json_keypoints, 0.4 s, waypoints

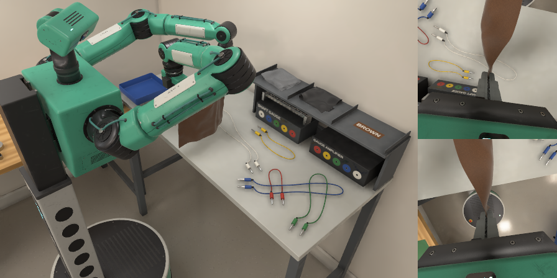R 393 -101 1123, 2 -3 -100, -1 -100 3, 2. L 627 -104 1119, -4 -5 -100, 0 100 -5, 2. Base. Camera -242 -1069 1891, 49 60 -64, 77 -63 0
{"right": {"points": [390.7, -97.1, 1242.8, 393.2, -90.2, 1122.6, 392.9, -111.8, 1123.3]}, "left": {"points": [632.3, -98.4, 1239.1, 627.3, -93.1, 1118.9, 627.3, -114.8, 1119.9]}, "base": [0.0, 0.0, 0.000]}

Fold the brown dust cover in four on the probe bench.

{"right": {"points": [388.9, -72.5, 1215.8, 392.0, -62.9, 1095.8, 391.8, -83.2, 1095.9]}, "left": {"points": [632.7, -73.5, 1211.9, 627.3, -65.9, 1091.9, 627.4, -85.9, 1092.3]}, "base": [0.0, 0.1, 0.000]}
